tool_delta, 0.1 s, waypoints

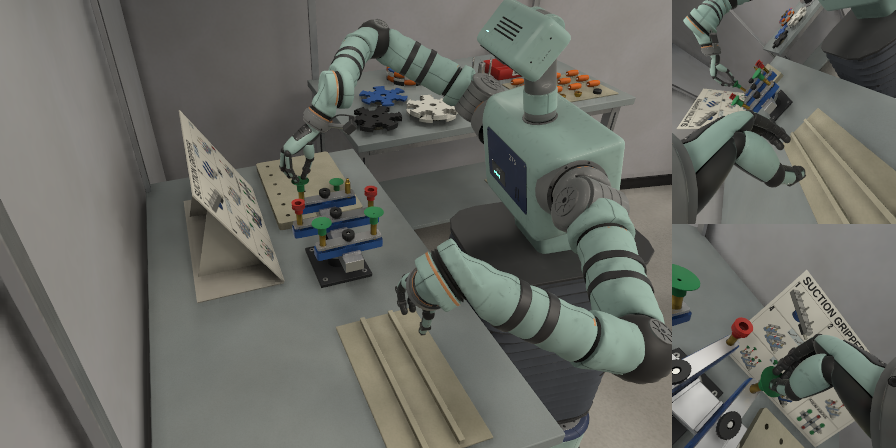R -98 574 981, 0 100 0, -93 0 -37, 5, tips 13 31 104, 18 48 105, 3 48 105. L 110 611 584, -1 100 0, 31 0 -95, 36, tips 13 -15 104, 18 -64 105, 3 -63 105. Base. Camera 750, -2 58 81, 100 3 0

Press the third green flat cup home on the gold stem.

R500500505502501500501t500500500i500500500m500500500 L500500500500500500499t500500500 B500499500
